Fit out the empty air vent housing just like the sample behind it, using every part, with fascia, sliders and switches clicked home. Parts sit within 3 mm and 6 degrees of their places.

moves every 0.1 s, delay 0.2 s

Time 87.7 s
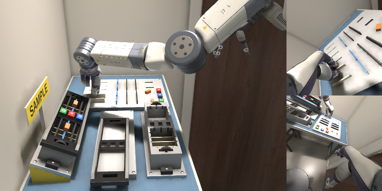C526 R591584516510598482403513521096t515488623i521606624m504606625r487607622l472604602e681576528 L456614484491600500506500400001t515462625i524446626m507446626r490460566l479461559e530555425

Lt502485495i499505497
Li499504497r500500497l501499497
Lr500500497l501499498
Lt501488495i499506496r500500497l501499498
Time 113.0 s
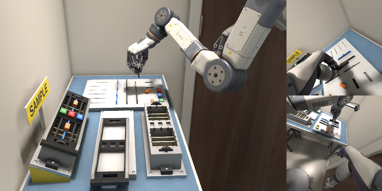C526 R591584516510598482403513521096t515488623i521606624m504606625r487607622l472604602e681576528 L497596503500600500600500505000t515460624i524445625m506447625r490458556l478459551e562576437

L502500491e500500489
L505500480
L508501468
L510501461500500501500
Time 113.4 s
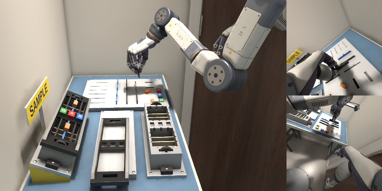C526 R591584516510598482403513521096t515488623i521606624m504606625r487607622l472604602e681576528 L497596503500600500600500505000t515460624i524445625m505447625r490457556l478459551e562576436

L511501453
L513501448
L513501446e523492448
L513501445e525488448
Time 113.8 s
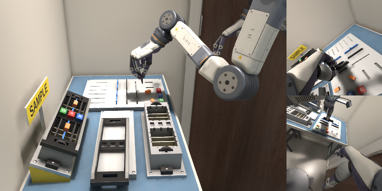C526 R591584516510598481403513521096t515488623i521606624m504606625r487607622l472604602e681576528 L500596488499600500600501505000t515460624i524445625m505447625r490457556l478459551e567576422

L513500446e528485450
L514501446500500501500e532482452
L514501446e534479454
L514501446e536475456
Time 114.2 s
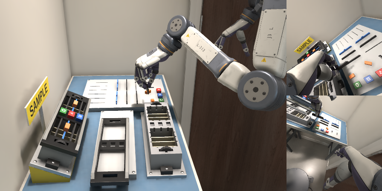C526 R591584516510598481403513521096t515488623i521606624m504606625r487607622l472604602e681576528 L506597466499600500600501505000t515460624i524445625m505447625r490457556l478459551e577572401

L513501445e538471459
L513501446e539468463
L513501445t500489496m500507496e540465466
L513501446500500501500e539462470
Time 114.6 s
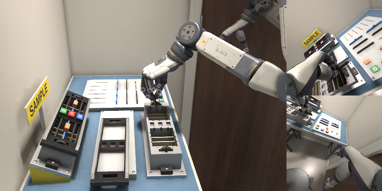C526 R591584516509598481403513521096t515488623i521606624m504606625r487607622l472604602e681576528 L511597444498600500600502505000t515460624i524445625m505447625r490457556l478459551e591562384

L514501446e538460474
L514501446e536459478
L512501450499500501500e531461482
L510503456
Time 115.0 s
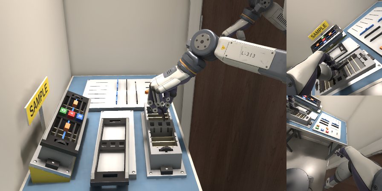C526 R591584516510598481403513521096t515488623i521606624m504606625r487607622l472604602e681576528 L516597423497600500600503505000t515461624i524445625m506447624r490457556l478459551e607548371

L508508469
L505513480
L502511492
hold
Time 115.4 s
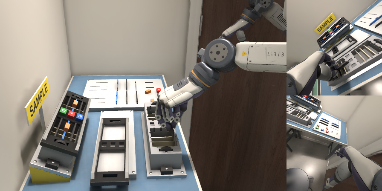C526 R591584516509598482403513521096t515488623i521606624m504606625r487607622l472604602e681576528 L520599405496600499600504505000t515461624i524445625m506447624r490457556l478459551e617534365

L500501500
hold
hold
hold
hold
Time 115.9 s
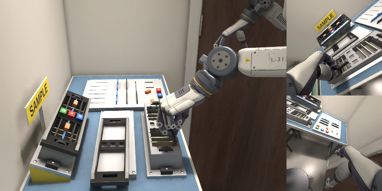C526 R591584516510598482403513521096t515488623i521606624m504606625r487607622l472604602e681576528 L521601403496600499600504505000t515461624i524445625m506447624r490457556l478459551e618534366

L499501500503504499500e498493495
L498501500505508499500e498492495
L498501499505507499500e500494496
L499501499504503500500
L500502499
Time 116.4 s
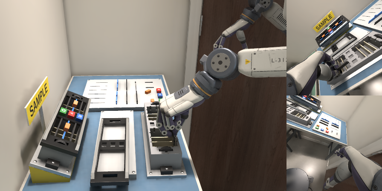C526 R591584516509598482403513521096t515488623i521606624m504606625r487607622l472604602e681576528 L520602403497600503600503500000t515461624i524445625m506447624r490457556l478459551e617532365

L501502500
L501503499
L500503498
L500503499499500500500
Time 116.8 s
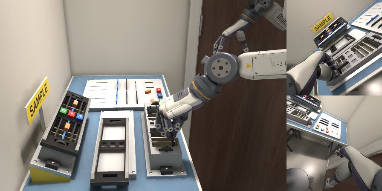C526 R591584516510598482403513521096t515488623i521606624m504606625r487607622l472604602e681576528 L520602403498600506600503497000t515461624i524445625m506447624r490457556l478459551e618532364

L500502500497500500500
L500502501496500500500
L500502501495500500500
hold
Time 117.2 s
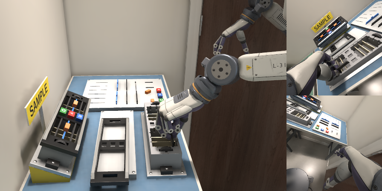C526 R591584516510598482403513521096t515488623i521606624m504606625r487607622l472604602e681576528 L520604403498600505600503497000t515461624i524445625m506447624r490457556l478459551e618533365

hold
L500500500
hold
hold
L500502500
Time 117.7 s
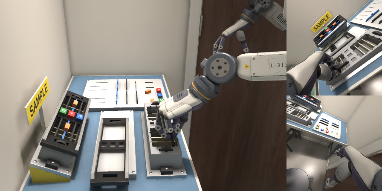C526 R591584516510598482403513521096t515488623i521606624m504606625r487607622l472604602e681576528 L520604403498600501600503497000t515461624i524445625m506447624r490457556l478459551e618535366

L500503500t500491497i499503499m500505497
L500503500t500497499i500501500m500502499
Lt500501500i500499500m500499500
Lt500503500i500497500m500497500
Lt500504500i500497500m500497500
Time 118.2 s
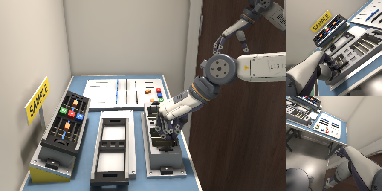C526 R591584516510598482403513521096t515488623i521606624m504606625r487607622l472604602e681576528 L520605403498600500600502497001t515461624i524445625m506446625r490457556l478459551e618536366

hold
hold
hold
Lt500504501i500501500
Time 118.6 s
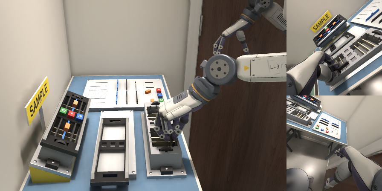C526 R591584516510598482403513521096t515488623i521606624m504606625r487607622l472604602e681576528 L520605403497600501600503497005t515463624i524442625m506443625r490457556l478459551e618536367

hold
Lt500505501
hold
Lt500506501
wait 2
L500491502t500506502
L499482505
L495480515t500503501i500499500m500499500r500501501l500501501
L491486526t500498499m500498500r500503503l501502503
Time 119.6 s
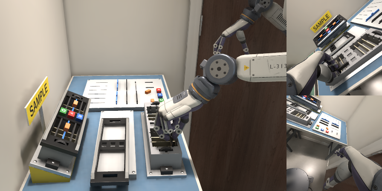C526 R591584516510598482403513521096t515488623i521606624m504606625r487607622l472604602e681576528 L520604403498600501600502497008t515466624i524443625m506443625r490457556l478459551e618535366

L487494539500499499500t500497499r500502506l501502505
L484499548i500499500
L482501553500499499500m500499500r500500503
L481502555500499500500i500499500r500500502l500500502
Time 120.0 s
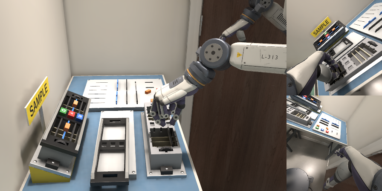C526 R592584516510598482403513521096t515488623i521606624m504606625r487607622l472604602e681576528 L517598413498600501600502497010t515467624i524442625m506442625r490460559l479461554e613541368

L482502555500498500500r500500502e458539530
L482502555r500500502l500500502
L481502555500499500500r500500502l500500502
L481503554r500500502
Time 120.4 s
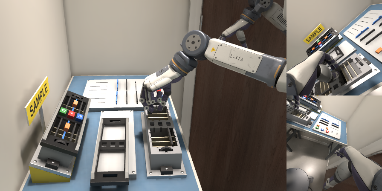C526 R591584516510598482403513521096t515488623i521606624m504606625r487607622l472604602e681576528 L510599434498600501600502499010t515466624i524441625m506441625r490460563l479461557e598557378

L482502556500499499500r500500502
L482502556
L482502556500499500500e464516548
L482502555500499500500e467512548
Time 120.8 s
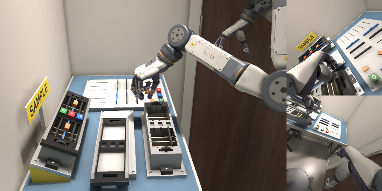C526 R591584516510598482403513521096t515488623i521606624m504606625r487607622l472604602e681576528 L503600456499600500600501501010t515466624i524441625m506441625r490460566l478461559e582569394

L482502555500498500500e470509550
L482502555
L482502556500499500500
L483503555500499500500
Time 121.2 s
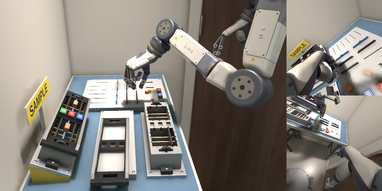C526 R591584516510598482403513521096t515488623i521606624m504606625r487607622l472604602e681576528 L496601478499600500600501503010t515466624i524441625m506441625r490460566l478461559e569575414

L483503552500499500500
L485506546500499500500
L488512536
L492519525
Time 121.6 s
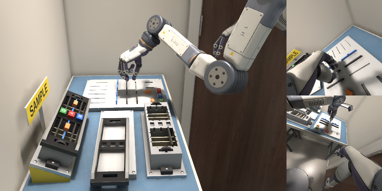C526 R591584516510598482403513521096t515488623i521606624m504606625r487607622l472604602e681576528 L489602500500600500600500505010t515466624i524441625m506441625r490460566l478461559e560575435

L496522513
L498522506
L500520502
L500517500
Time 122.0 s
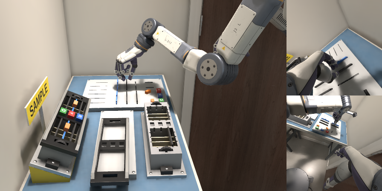C526 R591584516510598482403513521096t515488623i521606624m504606625r487607622l472604602e681576528 L485608511500600499600500505010t515466624i524441625m506441625r490460566l478461559e558574445

L500511500
hold
hold
Lt500496500i500504500m500504500
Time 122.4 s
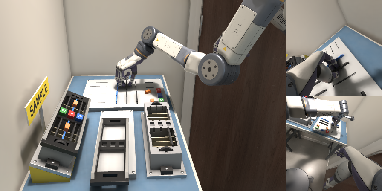C526 R591584516510598482403513521096t515488623i521606624m504606625r487607622l472604602e681576528 L485615512500600500600500505010t515466624i524441625m506441625r490460566l478461559e559574445

hold
Lt500496500i500505500m500504500
Lt500496500i500505500m500504500
Lt500496500i500505500m500504500
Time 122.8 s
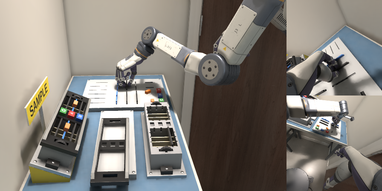C526 R591584516510598482403513521096t515488623i521606624m504606625r487607622l472604602e681576528 L485615512500600500600500505004t515463624i524444625m506444625r490460566l478461559e559574446

Lt500499500i499501500m500499500
Lt501495498i499503499m500501499r500500499
Lt501490496i498505498m500503498r500500497l501499498
Lt501487495i498507497m500506497
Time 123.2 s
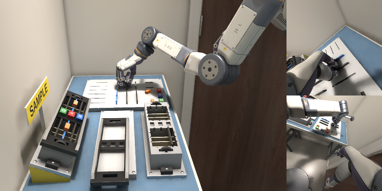C526 R591584516510598482403513521096t515488623i521606624m504606625r487607622l472604602e681576528 L485615512500600500600500505002t515463625i524446626m506445625r490460566l478461559e559574445

Lr500500497l501500497
Lt501488496i499507497r500500497l500500498
Lr500500497l500500498
Lr500500497l500500498
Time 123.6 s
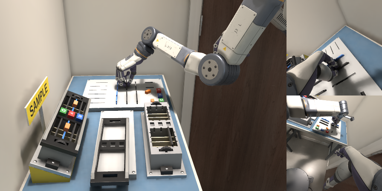C526 R591584516510598482403513521096t515488623i521606624m504606625r487607622l472604602e681576528 L485615512500600500600500505000t515461624i523446626m507446625r490460563l479460557e559574445

hold
L500496500r500499497l500499498e497499498
L500488500e496498498
L500479499l500499498e495498498
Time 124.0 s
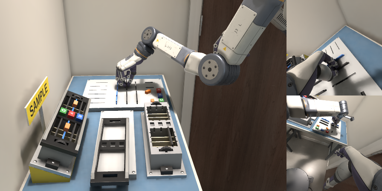C526 R591584516510598482403513521096t515488623i521606624m504606625r487607622l472604602e681576528 L485615512500600500600500505000t515461624i524446625m507446625r490460560l479460554e559574445

L501475498r500499498l500499498
L502475494
L503478488
L503483482r499498499
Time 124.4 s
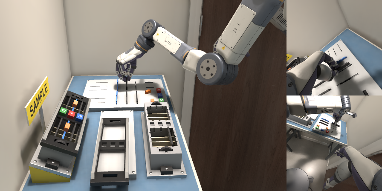C526 R591584516510598482403513521096t515488623i521606624m504606625r487607622l472604602e681576528 L485607511500600500600500505000t515461624i524446625m507446625r490459557l478459552e557574445

L504490480
L504496484
L502498491
hold
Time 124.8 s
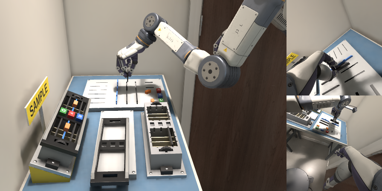C526 R591584516510598482403513521096t515488623i521606624m504606625r487607622l472604602e681576528 L487601504500600500600500505000t515461624i524446625m507446625r490457556l478458551e558574440

hold
hold
L502500491
L505500480
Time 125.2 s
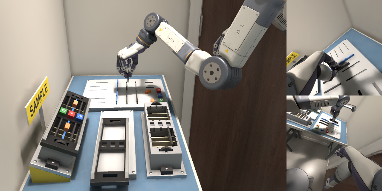C526 R591584516510598482403513521096t515488623i521606624m504606625r487607622l472604602e681576528 L487601503500600500600500505000t515461624i524446625m507446625r490457556l478458551e558574438

L508499468
L510499461
L511499454e515500456
L512499448
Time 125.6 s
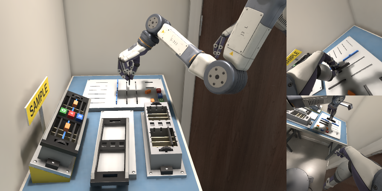C526 R591584516510598481403513521096t515488623i521606624m504606625r487607622l472604602e681576528 L489600494500600500600500505000t515461624i524446625m507446625r490457556l478458551e561575432

L512498446500500501500
L514498445
L514498445500501500500
L513498446
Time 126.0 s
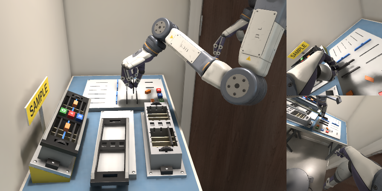C526 R591584516510598481403513521096t515488623i521606624m504606625r487607622l472604602e681576528 L494600474499600500600501505000t515461624i524447625m507446625r490457556l478458551e568575414

L512499446e528483455
L513499446e530480457
L513499445e533477459
L514498445500500501500e536475463
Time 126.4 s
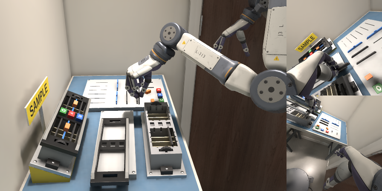C526 R591584516509598481403513521096t515488623i521606624m504606625r487607622l472604602e681576528 L499599452499600500600501504000t515461624i524447625m507446625r490457556l478458551e579570396

L513499446e536473466
L513499446
L513499446
L513498446
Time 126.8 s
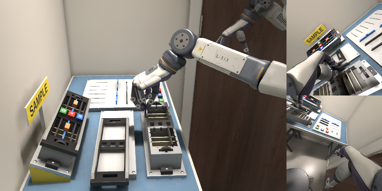C526 R591584516509598481403513521096t515488623i521606624m504606625r487607622l472604602e681576528 L504599430498600500600502504000t515461624i524447625m507446625r490457556l478458551e593560380

L512498450e534477487
L510500456499501501500e530484494
L508507469e521491499
L505513481
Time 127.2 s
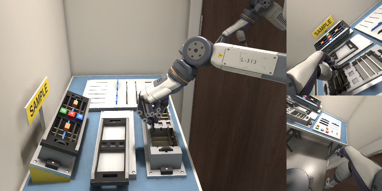C526 R591584516509598482403513521096t515488623i521606624m504606625r487607622l472604602e681576528 L509598410498600500600502504000t515461624i524447625m507446625r490457556l478458551e606548371

L502511492
L500505497
hold
hold
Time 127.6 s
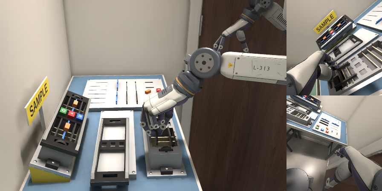C526 R591584516510598482403513521096t515488623i521606624m504606625r487607622l472604602e681576528 L511602403497600500600503503000t515461624i524447625m507446625r490457556l478458551e612546371

hold
L500500500t502488496m499506498
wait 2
L500500500504497500500
L500500499507495501500
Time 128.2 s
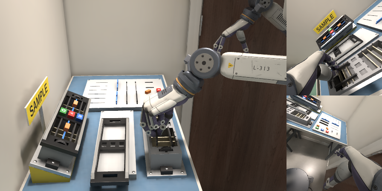C526 R591584516510598482403513521096t515488623i521606624m504606625r487607622l472604602e681576528 L510602403497600499600503503000t515461624i524446625m507446625r490457556l478458551e612546371

L500501499506496501500
hold
L500502500501500500500
L500503500501500500500
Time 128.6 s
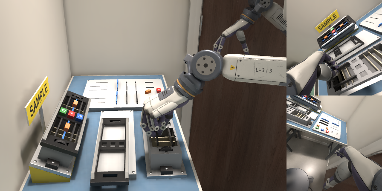C526 R591584516510598482403513521096t515488623i521606624m504606625r487607622l472604602e681576528 L510602403496600506600503508000t515461624i524446625m507446625r490457556l478458551e614546372

L500503499
L500502499
L500502499499500500500
L500502500497500500500
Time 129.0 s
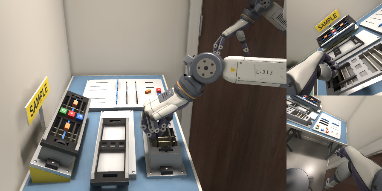C526 R591584516510598482403513521096t515488623i521606624m504606625r487607622l472604602e681576528 L510603402496600507600503508000t515461624i524447625m507446625r490457556l478458551e614546372

L500502501496500500500
L500502502496500500500
L500502502497500500500
hold
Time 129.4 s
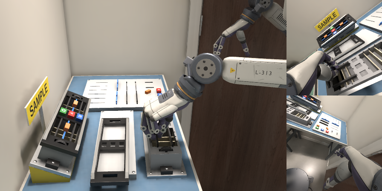C526 R591584516510598482403513521096t515488623i521606624m504606625r487607622l472604602e681576528 L510603402496600504600503508000t515461624i524446625m507446625r490457556l478458551e614547373

hold
hold
hold
hold
L500501500
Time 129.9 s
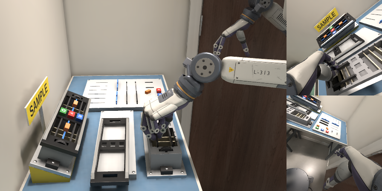C526 R591584516510598482403513521096t515488623i521606624m504606625r487607622l472604602e681576528 L510604403496600501600504508000t515461624i524447625m507446625r490457556l478458551e614549374

L500502500
L500503500
hold
hold
hold
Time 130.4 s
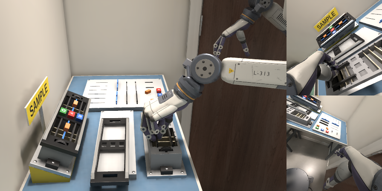C526 R591584516510598482403513521096t515488623i521606624m504606625r487607622l472604602e681576528 L510605402496600501600504508000t515461624i524447625m507446625r490457556l478458551e614549374

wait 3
Lt502491497i499505498m499505497
Lt501497499i499502499m500502499
Lt500501500i500499500m500499500
Lt500503500i500497500m500497500
Lt500504500i500495500m500495500
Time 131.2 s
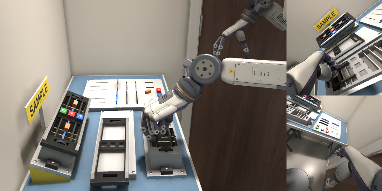C526 R591584516510598482403513521096t515488623i521606624m504606625r487607622l472604602e681576528 L510605402496600501600504508001t515462624i524446625m507446625r490457556l478458551e614549374

hold
Lt500501500i500497500r500501502l500501501
Ll500500503
Li500498500
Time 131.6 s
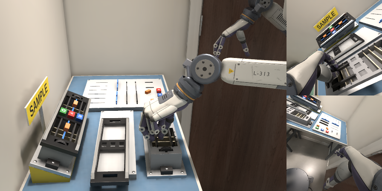C526 R591584516510598482403513521096t515488623i521606624m504606625r487607622l472604602e681576528 L510605403496600501600504508009t515465624i524442625m507441625r490457556l478458551e614549374

Lr500500502l500500502
Li500498501
Lr500500502
Lr500501501
Lr500501501l501501500
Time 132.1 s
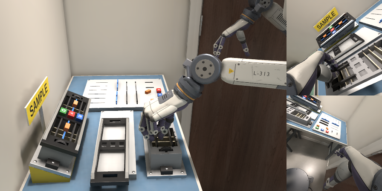C526 R591584516510598482403513521096t515488623i521606624m504606625r487607622l472604602e681576528 L510605403496600501600504508009t515465624i524441625m507440625r490458559l478459554e614549374

hold
Ll501501501
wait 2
L499493504
L497486510
L492487523t500501500i500500499r500500502l500500501
L488494535500500499500i500501500l500500502
